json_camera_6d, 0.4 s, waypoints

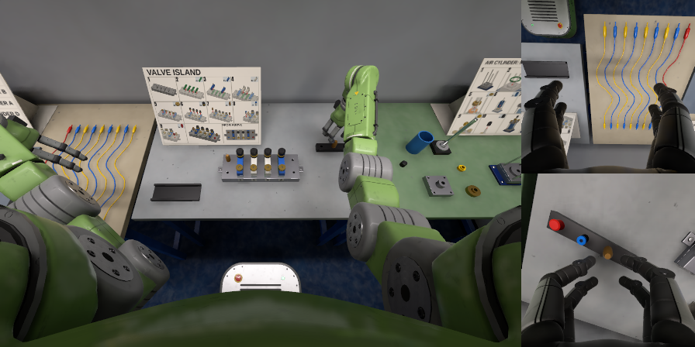R 296 -156 854, 0 47 88, -86 45 -24, 34, tips 18 -25 146, 18 25 147, -18 24 147, -18 -24 147. L -575 -30 594, 0 47 88, -100 0 0, 126, tips 18 74 147, 18 -74 147, -18 -74 147, -18 74 147. Base. Head 0 62. Camera 764, 0 -47 -88
{"right": {"position": [0.296, -0.156, 0.854], "rotation": [0.505, 0.763, -0.403, -0.863, 0.447, -0.235], "gripper": 0.034, "thumb": [0.018, -0.025, 0.146], "index": [0.018, 0.025, 0.147], "middle": [-0.018, 0.024, 0.147], "ring": [-0.018, -0.024, 0.147]}, "left": {"position": [-0.575, -0.030, 0.594], "rotation": [-0.001, 0.884, -0.468, -1.000, -0.002, -0.001], "gripper": 0.126, "thumb": [0.018, 0.074, 0.147], "index": [0.018, -0.074, 0.147], "middle": [-0.018, -0.074, 0.147], "ring": [-0.018, 0.074, 0.147]}, "base": [0.000, 0.000, 0.000], "head": [0.001, 1.082]}

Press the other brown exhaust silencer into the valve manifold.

{"right": {"position": [0.295, -0.151, 0.865], "rotation": [0.505, 0.763, -0.403, -0.863, 0.447, -0.236], "gripper": 0.029, "thumb": [0.018, -0.022, 0.146], "index": [0.018, 0.020, 0.145], "middle": [-0.018, 0.019, 0.145], "ring": [-0.018, -0.019, 0.145]}, "left": {"position": [-0.575, -0.030, 0.594], "rotation": [-0.001, 0.883, -0.469, -1.000, -0.002, 0.000], "gripper": 0.126, "thumb": [0.018, 0.074, 0.147], "index": [0.018, -0.074, 0.147], "middle": [-0.018, -0.074, 0.147], "ring": [-0.018, 0.074, 0.147]}, "base": [0.000, 0.000, 0.000], "head": [0.000, 1.081]}
